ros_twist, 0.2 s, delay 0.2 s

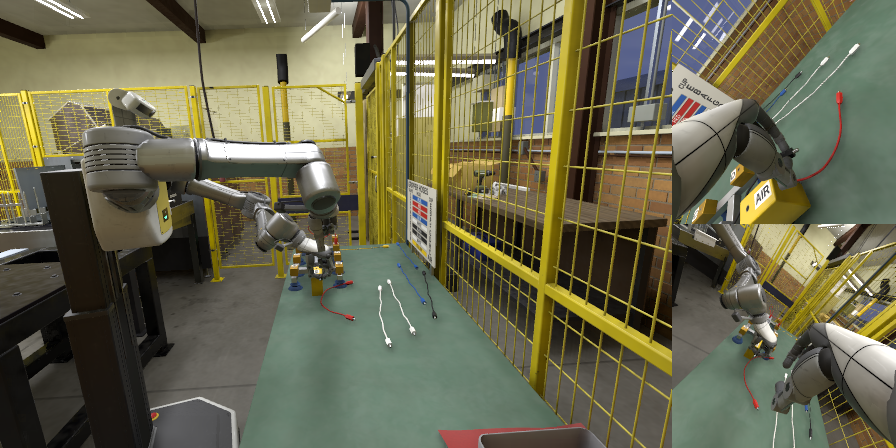R 550 -451 1128, 11 28 -95, 34 89 30, 12, tips 16 31 122, 18 71 124, 7 47 80, -11 43 72. L 616 -208 935, 17 7 -98, -90 41 -12, 4, tips 16 -31 122, 20 -54 123, 7 -48 68, -11 -47 60. Base. Camera 330 -1264 1369, 30 93 -22, 95 -31 -4

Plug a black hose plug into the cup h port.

right_twist: {linear: {x: 0.000, y: 0.000, z: 0.000}, angular: {x: 0.00, y: 0.00, z: 0.00}}
right_gripper: {position: 0.012}
right_thumb: {thumb_x: 0.000, thumb_y: 0.000, thumb_z: 0.000}
right_index: {index_x: 0.000, index_y: 0.000, index_z: 0.000}
right_middle: {middle_x: 0.000, middle_y: 0.000, middle_z: 0.000}
right_ring: {ring_x: 0.000, ring_y: 0.000, ring_z: 0.000}
left_twist: {linear: {x: -0.012, y: 0.038, z: 0.130}, angular: {x: 0.28, y: -0.47, z: -0.37}}
left_gripper: {position: 0.000}
left_thumb: {thumb_x: 0.000, thumb_y: 0.000, thumb_z: 0.000}
left_index: {index_x: 0.000, index_y: 0.000, index_z: 0.000}
left_middle: {middle_x: 0.000, middle_y: 0.000, middle_z: 0.000}
left_ring: {ring_x: 0.000, ring_y: 0.000, ring_z: 0.000}
cmd_vel: {linear: {x: 0.000, y: 0.000}, angular: {z: 0.00}}
